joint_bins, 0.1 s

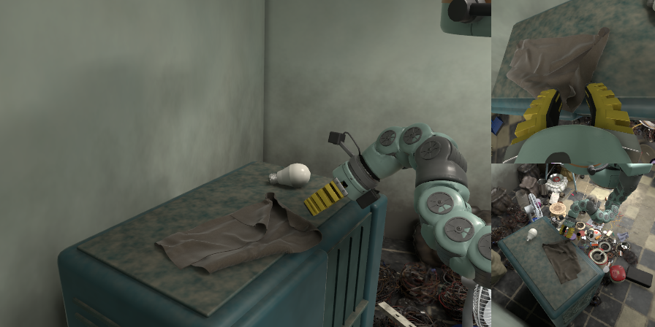R joints 100 9 -29 30 -22 -39 140, 376 -444 60, 53 -51 -68, -81 -55 -23, 36. Torso joints 604. Camera 867 180 427, -44 -83 -34, -88 47 0

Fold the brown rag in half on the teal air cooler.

122 131 129 128 125 128 129 102 128
